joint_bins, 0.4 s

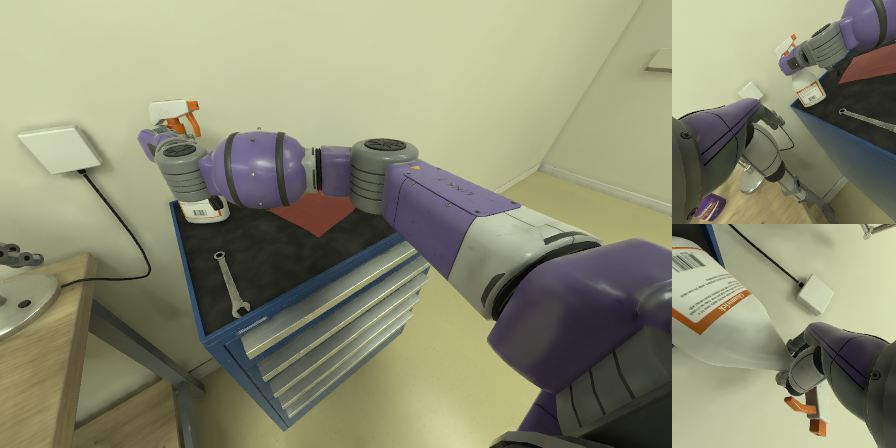R joints 109 21 -86 81 -6 -56 -1, 754 -63 194, 84 -55 0, 55 84 0, 0, tips 16 40 121, 24 56 123, 7 52 122, -10 44 55. L joints 126 73 -83 140 64 -65 56, 450 170 157, 25 -8 -97, -92 30 -26, 96, tips 15 13 123, 23 -104 125, 7 -106 125, -10 -40 66. Torso joints 438. Camera 154 -49 370, 62 -44 -65, -57 -82 0

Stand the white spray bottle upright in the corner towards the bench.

124 128 126 124 101 132 137 0 126 117 135 129 133 131 128 133 131 128 128 128 128 128 128 128 128 128 128 255 128 128 128 128 128 128 128 128 128 128 128 128 128
